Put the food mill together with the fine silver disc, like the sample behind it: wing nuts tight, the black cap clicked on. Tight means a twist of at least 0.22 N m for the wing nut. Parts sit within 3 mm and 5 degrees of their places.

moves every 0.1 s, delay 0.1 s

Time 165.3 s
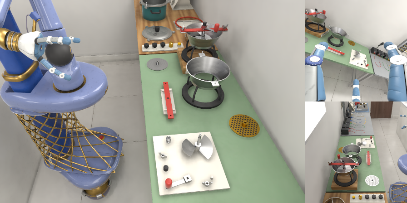C544 R432595406596527501500503400142t500418647i571541647m429541647e385545479

hold
R501500500
R504503500499498502500
R509507500499494505500
R515511501498490508500
R521516502496485510500e500496481
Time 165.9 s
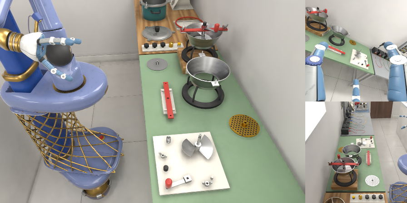C544 R433596406595530504504502400142t500418647i571541647m429541647e385544477

R526520504494481512500e501496476
R531524506492477515500e506496472
R536528509489473516500e512496470
R541530513487469516500e518497469
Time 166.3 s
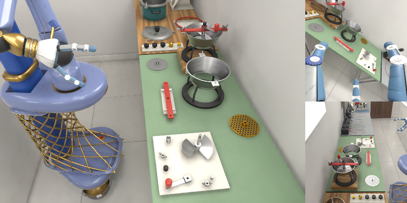C544 R444605408584547526531498405142t500418647i571541647m429541647e387543467

R546532518484465516500
R549533523482462514500
R552534529480459512500
R555534536479456509500
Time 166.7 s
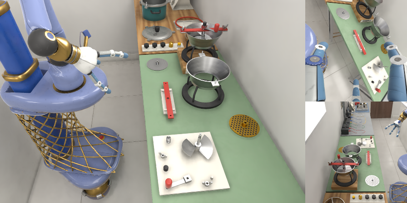C544 R461620416550572548575492434142t500418647i571541647m429541647e397542454

R558534546479453506500e548507493
R559533555479451503500e551510504
R557532565479451500500e549512514
R554532575481450497500e546514522
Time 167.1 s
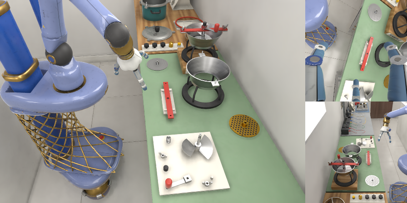C544 R484635433508590544600491500142t500418647i571541647m429541647e417545450

R548530584484451494500e542515530
R540529591486452493500e536516537
R530526593489456492500e528517540
R521525595491458491500e521517541
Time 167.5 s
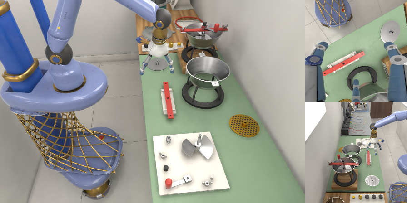C544 R504648466489598519573495568142t500418647i571541647m429541647e436552462

R511523590494463491500e514516540
R503520584495467492500
R498517573497472493500
R494514561498477494500
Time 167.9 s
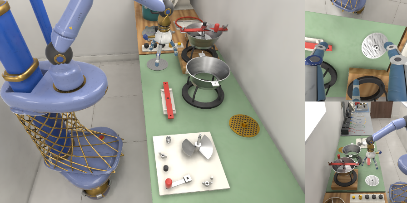C544 R510659507495600502519499598142t500418647i571541647m429541647e445561482

R493510546499483496500
R494506531500489497500
R497503516501494498500
R499500505
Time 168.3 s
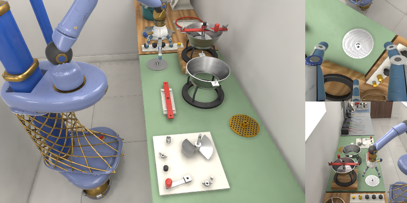C544 R509664524499600499497501600142t500418647i571541647m429541647e445564488

hold
R500500499500500500500
hold
R500502499t500504500i496498500m504498500
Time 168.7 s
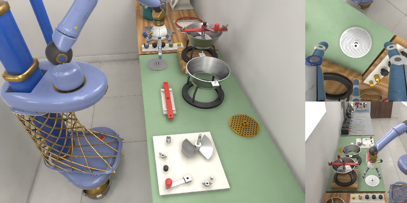C544 R508664525500600500494500600142t500418647i571541647m429541647e445564488

R499507498t500510500i491495500m509495500
R498511498t500512500i490494500m510494500
R497513498t500510500i491495500m509495500
R497514498t500507500i491495500m509495500
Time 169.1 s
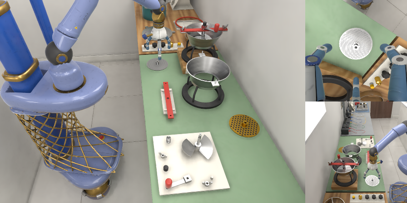C544 R508667525500600500494500600126t500429647i561535647m439535647e445564488

R498514497t500506500i491495500m509495500
R498514497499500501500t500505500i491495500m509495500
R498513498t500506500i491495500m509495500
R498513499t500507500i491494500m509494500
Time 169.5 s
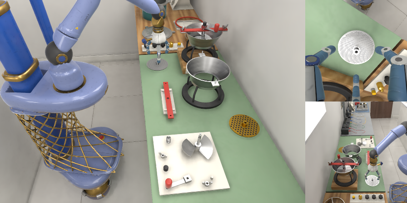C544 R507673524499600499494501600105t500437647i551530647m449530647e447566489

R497514498t500508500i490494500m510494500e501503505
R498513498t500508500i490494500m510494500
R499511500t500508500i490494500m510494500
R500509500t500508500i489494500m511494500
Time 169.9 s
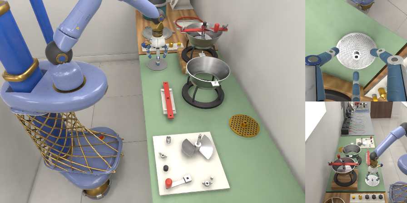C544 R506679523499600499494501600078t500447647i538522647m462522647e449568491

R499508500t500508500i489494500m511494500
R500509500t500510500i489494500m511494500
R500509500t500512500i495497500m505497500
R500507500t500512500i496497500m504497500
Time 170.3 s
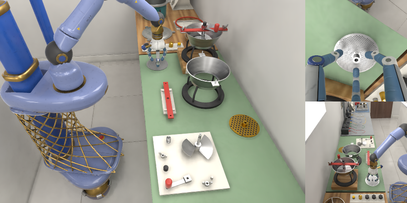C544 R506683523499600499494501600055t500457647i528516647m472516647e449569491

Rt500513500
R500501499t500504499i493496498m507496498
Rt500502500i499500500m501500500
R500500500t500502500
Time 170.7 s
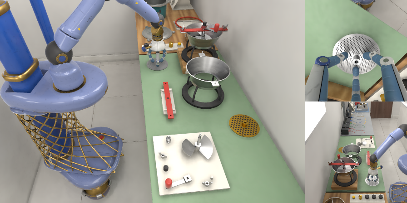C544 R506684523499600499494501600040t500469647i523513646m477513646e450570492

Rt500505500i497499500m503499500
Rt500506500i496498500m504498500
Rt500506500i495497500m505497500
Rt500505500i496497500m504497500
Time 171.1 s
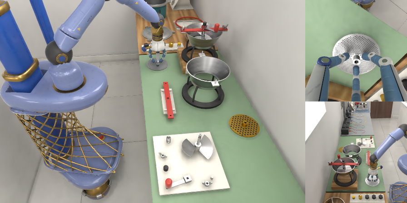C544 R506684523499600499494501600032t500475647i520512647m480512647e450570492

Rt500506500i496497500m504497500
Rt500506500i495497500m505497500
Rt500505500i495498500m505498500
Rt500506500i495498500m505498500
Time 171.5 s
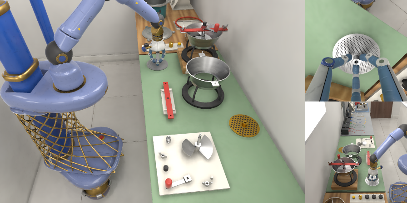C544 R506684523499600499494501600021t500481647i516509647m484509647e450570492

Rt500506500i499500500m505497500
Rt500506500m501500500
Rt500503498i495497497m505497497
Rt500508495i486492493m512493493
Rt500513492i479488488m520488488
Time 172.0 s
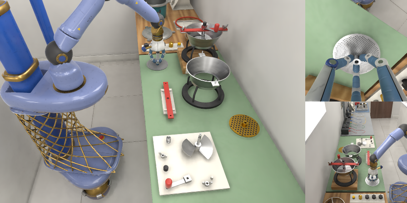C544 R506684523499600499494501600016t500486648i515509647m486509648e450570492

Rt500516491i478487486m521488486
Ri480488488
Rm520488487
hold
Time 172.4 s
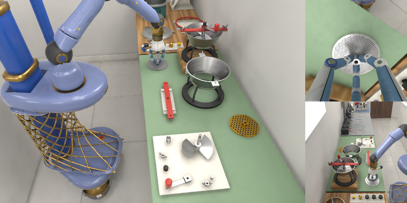C544 R506684523499600499494501600013t500486646i513508646m488508646e450570492

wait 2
R500497500
R500491500
R500483499500501500500
R501472496500503500500
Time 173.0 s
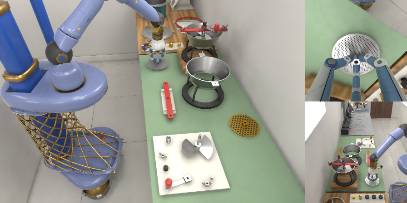C544 R506682523499600499495501600013t500486646i513508646m488508646e450569491

R502464491500506500500
R506457481500510500500
R510454471500513500500
R512456463500516500500
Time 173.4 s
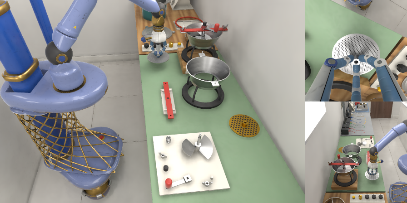C544 R508664516500600499508501600013t500486646i513508646m488508646e443561485

R514460459500518500500
R516463454500519501500
R517467451500520501500
R517471450500520500500
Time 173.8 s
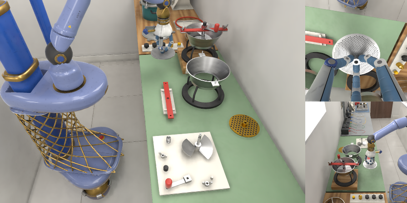C544 R514650500499600500532500595013t500486646i513508646m488508646e441557479

R518473448500520500500m518487488
R518477448500518500500
R518480447499517500500
R517484448499515500500
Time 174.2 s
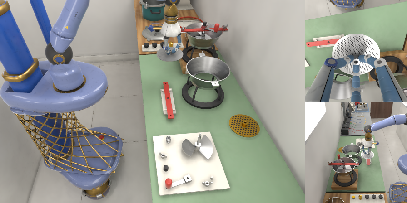C544 R522638475500600500559500580013t500486646i512508646m488507646e442556470

R516490453500512500500e512507490
R513497465500508500500
R508503477499504499500
R504503488499502499500i482487488
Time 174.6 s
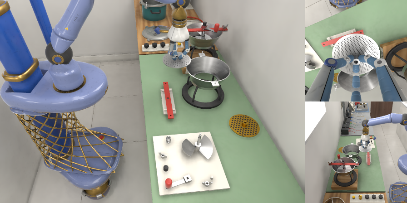C544 R527636461499600500569500572013t500486646i512508646m488507646e446559467

hold
hold
hold
R500498500
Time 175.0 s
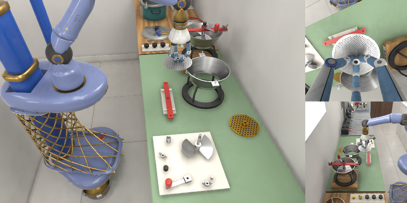C544 R527636459500600500570500572013t500485646i513507646m488507646e447559466

R500492500e500493500
R500483500e500484500
R499476500e500478500
R499473500e499478500
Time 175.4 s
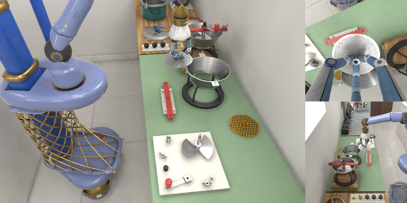C544 R527632459500600500570500572013t500485646i513507646m488507646e447556466

R500475500e500479500
R500478500e501480500
R500481500e501480500
R500480500e501480500
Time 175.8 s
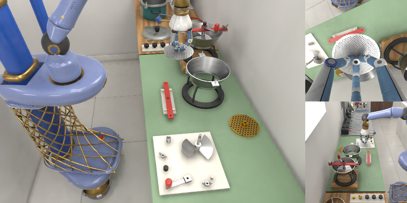C544 R527622459500600500570500572013t500485646i513507646m488507646e446547466

R500480500e500479500
R500483500e501479500
R500491500e501485500
R500497500
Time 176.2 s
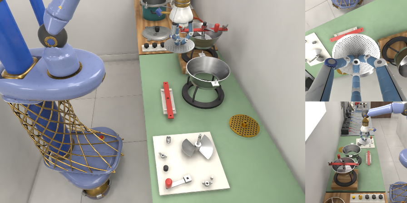C544 R527614459500600500570500572013t500485646i513507646m488507646e447538466

hold
hold
hold
hold
B503499502
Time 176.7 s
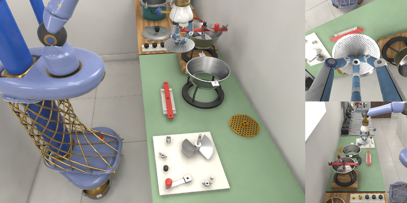C544 R527614459500600500570500572013t500485646i513507646m488507646e447537466

B508495506
Ri482486488 B516491511
B524487516
B530483520
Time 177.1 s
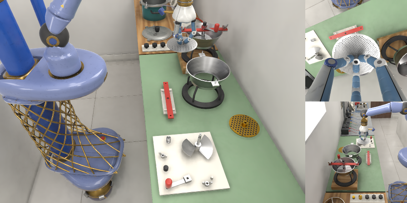C544 R532614459500600500568500573013t500485646i513507646m488507646e450537465

B535480524
B539478526
B541478527
B541478528
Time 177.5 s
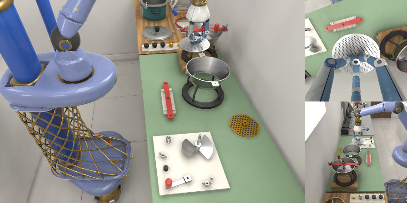C544 R546614459500600500563500578013t500485646i513507646m488507646e463537460

B541478528
B538479525
R499499500 B534481523
B527485519
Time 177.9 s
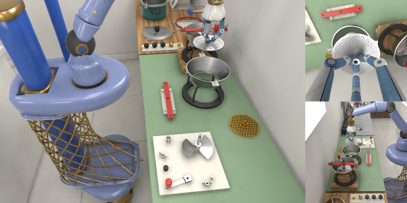C544 R561614461500600500557500583013t500485646i513507646m488507646e479537456

B521488515
Rt500517491i482487488m517487488 B514492509
hold
hold
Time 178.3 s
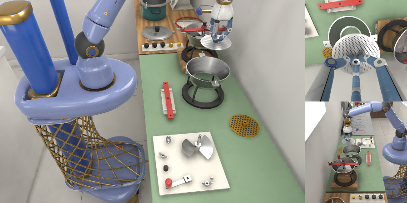C544 R568614463500600500553500585013t500485646i513507646m488507646e487537454

hold
hold
hold
R495507494
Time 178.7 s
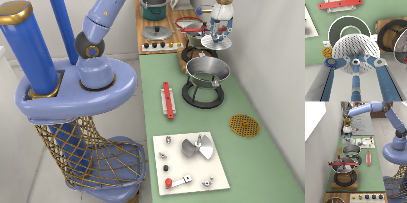C544 R568614463500600500553500585013t500485646i513507646m488507646e488537454

R491516489
R490528485500499501500
R490536486
R493533490
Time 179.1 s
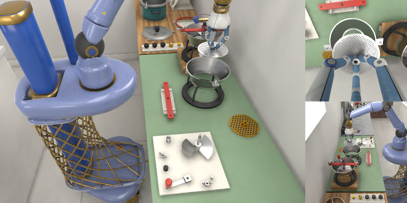C544 R564623458499600500553501585013t500485646i513507646m488507646e487536452

R496524495500499500500
R499512498
R500503500
hold
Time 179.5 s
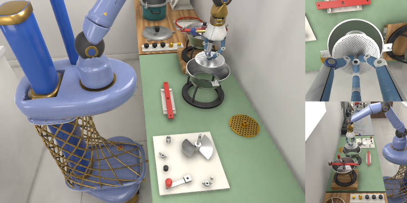C544 R563632456499600500552501586013t500485646i513507646m488507646e488536452

hold
hold
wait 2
R500510500499500501500
R501522500
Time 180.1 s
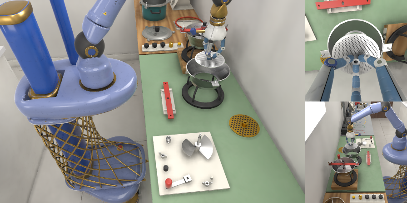C544 R563632456499600500552501586013t500485646i513507646m488507646e488536452

R502531500499500501500
R501536499
R500539499
R500537499
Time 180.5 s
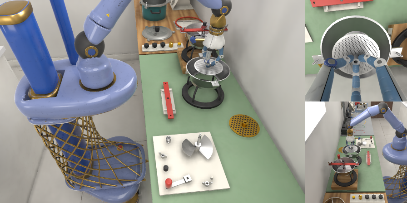C544 R563644456497600498552503586013t500485646i513507646m488507646e493541453

R499531499
R499523499t500517490i483486488m517486488
R499516499
R500511500
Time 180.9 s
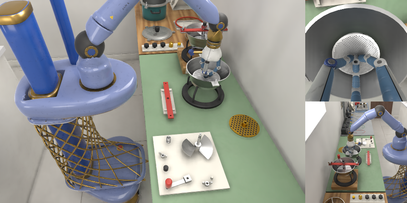C544 R563658456497600499552503586013t500485646i513507646m488507646e498546454

R500506500
hold
hold
Rt500509496i491493495m509493495
